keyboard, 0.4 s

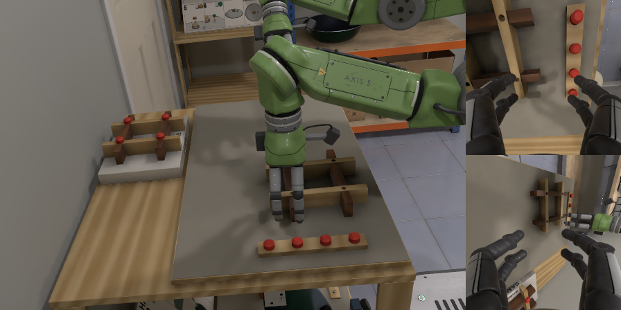R 67 423 982, 1 71 -71, 0 -71 -71, 57, tips 18 -37 146, 18 37 146, -18 37 147, -18 -37 147. L 46 522 677, 1 100 1, -12 1 -99, 90, tips 18 55 147, 18 -51 147, -18 -51 147, -18 50 147. Base. Camera 606, -6 53 85, 99 11 0

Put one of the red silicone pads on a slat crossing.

R> s1 L> a41 f11 s41 e6 x31 thumb 0 -12 -3 index 0 16 -16 middle 0 16 -16 ring 0 -16 -16
